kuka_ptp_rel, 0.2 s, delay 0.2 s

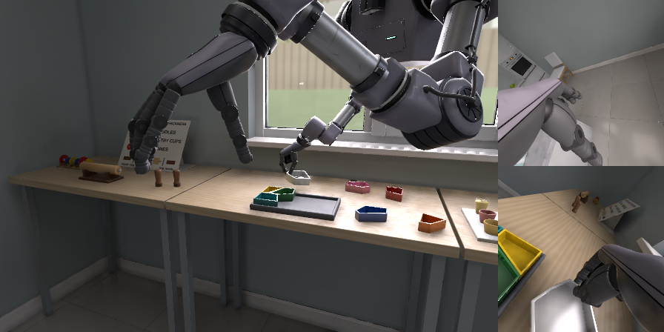R joints -59 37 109 -30 -38 98, 155 -471 83, 0 -1 -100, 75 -66 1, 0, tips 15 38 124, 21 52 125, 5 51 124, -12 42 56, -28 40 51. L joints 30 27 97 27 -89 3, 593 425 352, 0 0 -100, -100 0 0, 96, tips 15 12 123, 26 -105 124, 5 -106 125, -16 -106 122, -40 -102 103. Torso joints 677. Base. Camera 614 804 429, -21 -95 -23, -98 22 -1

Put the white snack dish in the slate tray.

R: PTP_REL {A1 0.48, A2 -3.02, A3 1.59, A4 1.73, A5 3.14, A6 -11.01}
L: PTP_REL {A1 0.07, A2 0.00, A3 -0.07, A4 -0.01, A5 0.01, A6 -0.04}
